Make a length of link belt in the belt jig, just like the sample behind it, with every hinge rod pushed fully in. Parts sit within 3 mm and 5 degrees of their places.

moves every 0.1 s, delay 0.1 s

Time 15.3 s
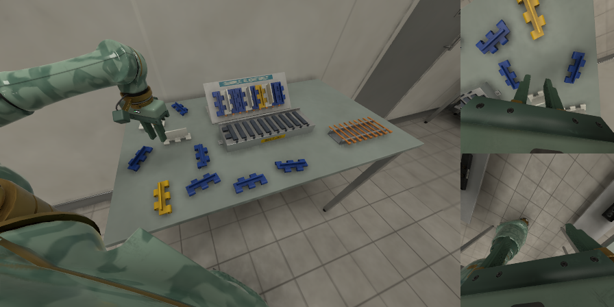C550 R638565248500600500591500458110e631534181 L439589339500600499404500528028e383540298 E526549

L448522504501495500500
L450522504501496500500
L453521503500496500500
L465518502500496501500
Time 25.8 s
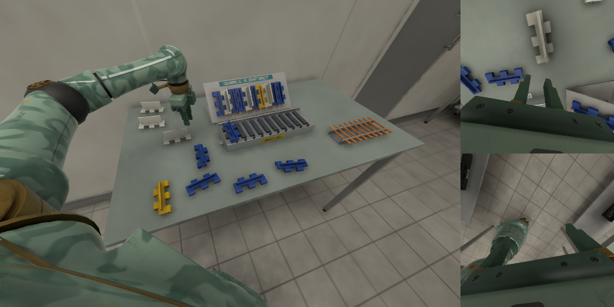C550 R638565248500600500591500458110e631534181 L453599376501600500505500600028e407546320 E526549

L467507500499476501500
L479507500499484500500
L489505500500492500500
hold
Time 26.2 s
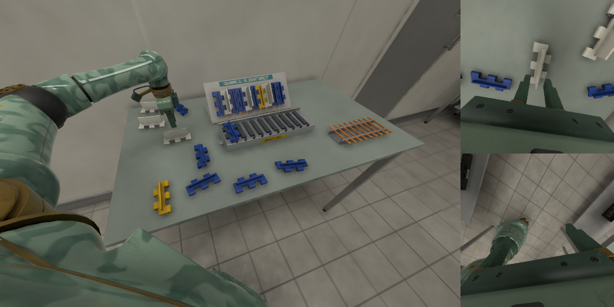C550 R638565248500600500591500458110e631534181 L439603376500600500468500595028e400546315 E526549

hold
hold
L500507501
L499514501
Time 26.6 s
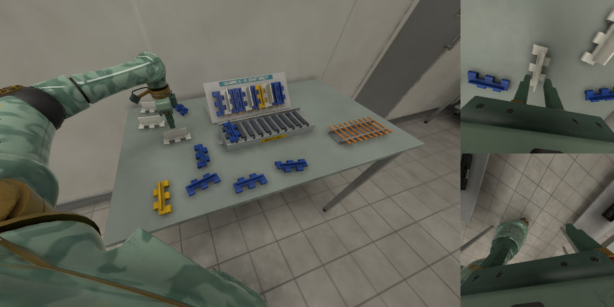C550 R638565248500600500591500458110e631534181 L438603376500600500466500594028e399546315 E526549

L499518501e502503501
L500518501e502503501
L500517501e502504501
L500514500
